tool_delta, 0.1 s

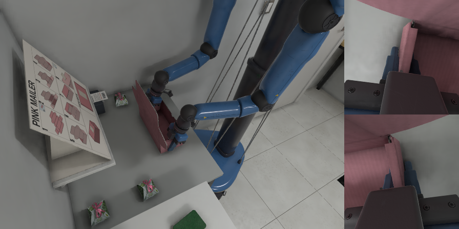R -67 853 781, -29 95 -13, -46 -2 89, 14. L 56 850 545, -30 94 -17, -46 1 89, 14. Base. Camera 875, 6 75 66, 100 -8 0

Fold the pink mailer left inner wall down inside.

R495501515497502500495 L496500515502500501495 B500500500
